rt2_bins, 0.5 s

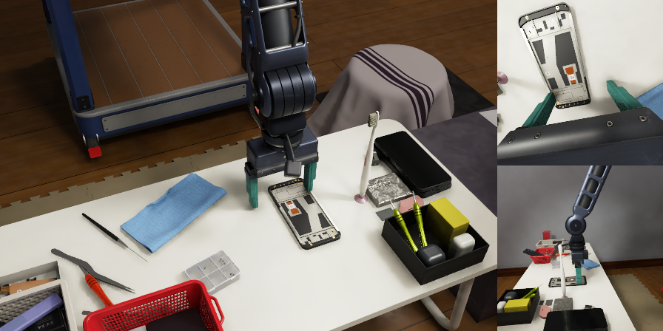R 929 22 17, 0 2 -100, -2 -100 -2, 96. Camera 1554 -300 716, -68 28 -67, 39 92 -1

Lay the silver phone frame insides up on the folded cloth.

0 161 142 137 127 128 134 33
